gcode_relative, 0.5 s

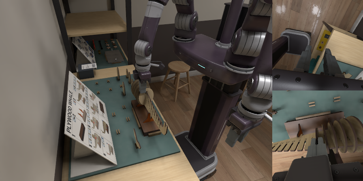R 414 -30 199, 0 -1 -100, -17 -99 1, 5. L 287 400 229, 1 -1 -100, 100 0 1, 32. Base. Camera 743 583 708, -35 -73 -59, -90 44 -1

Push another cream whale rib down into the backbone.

T1 G91 G1 X0.4 Y0.7 Z-15.0 A0.0 B0.0 C0.0 S19.6
